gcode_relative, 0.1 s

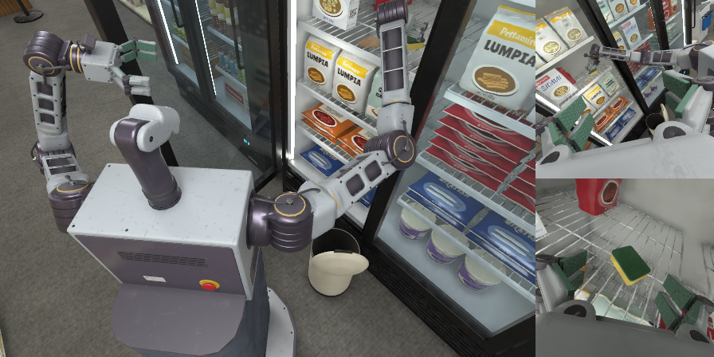R 805 -599 1283, 75 -39 -53, -47 -88 -1, 112. L 325 95 1409, 21 -94 -26, -97 -17 -17, 112. Camera -332 -285 1805, 63 12 -76, 12 -99 -5

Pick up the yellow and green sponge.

T1 G91 G1 X5.6 Y-5.4 Z-2.0 A0.1 B0.5 C0.5 S111.9
